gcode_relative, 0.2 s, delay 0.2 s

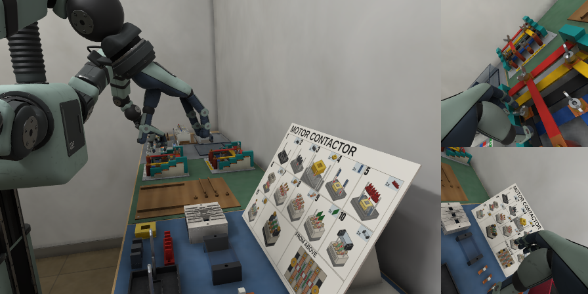R 368 -293 304, -1 0 -100, 95 30 0, 81, tips 13 -10 103, 18 89 104, 3 90 105, -11 90 102. L 305 563 80, 1 0 -100, -96 -29 -1, 24, tips 13 -14 105, 13 -63 106, 6 -37 63, -8 -34 56. Base. Camera 367 -780 394, 16 96 -23, 98 -17 -4

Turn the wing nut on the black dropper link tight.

T1 G91 G1 X-0.1 Y-0.3 Z0.0
T2 G91 G1 X3.1 Y1.8 Z0.6 A0.0 B0.0 C18.4 S11.3
T2 M100 (thumb) 0.0 -4.4 0.0
T2 M100 (index) 0.1 6.2 0.1
T2 M100 (middle) -1.0 0.0 -0.1
T2 M100 (ring) -1.0 0.0 0.5
